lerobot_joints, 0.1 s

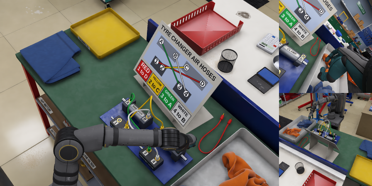R joints 125 -27 94 98 -131 -49 141, 524 -95 214, -1 -2 -100, 99 -12 0, 12, tips 14 22 90, 14 57 91, 6 36 62. Torso joints 529. Base. Camera -12 -401 1315, 41 44 -80, 77 -64 4
{"j1.pos": 125.4, "j2.pos": -27.3, "j3.pos": 93.5, "j4.pos": 98.4, "j5.pos": -130.9, "j6.pos": -49.4, "j7.pos": 140.9, "grip.pos": 15, "thumb_x.pos": 14.3, "thumb_y.pos": 22.0, "thumb_z.pos": 90.3, "index_x.pos": 14.2, "index_y.pos": 57.0, "index_z.pos": 91.3, "middle_x.pos": 5.6, "middle_y.pos": 36.2, "middle_z.pos": 62.2, "t1.pos": 528.9, "forward.pos": 0.0, "left.pos": 0.0, "turn_left.pos": 0.0}

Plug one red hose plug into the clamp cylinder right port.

{"j1.pos": 138.2, "j2.pos": -36.7, "j3.pos": 105.7, "j4.pos": 91.0, "j5.pos": -123.7, "j6.pos": -47.5, "j7.pos": 142.1, "grip.pos": 15, "thumb_x.pos": 14.3, "thumb_y.pos": 21.8, "thumb_z.pos": 90.3, "index_x.pos": 13.9, "index_y.pos": 57.0, "index_z.pos": 91.2, "middle_x.pos": 5.6, "middle_y.pos": 36.2, "middle_z.pos": 62.1, "t1.pos": 528.9, "forward.pos": 0.0, "left.pos": -0.1, "turn_left.pos": 0.0}
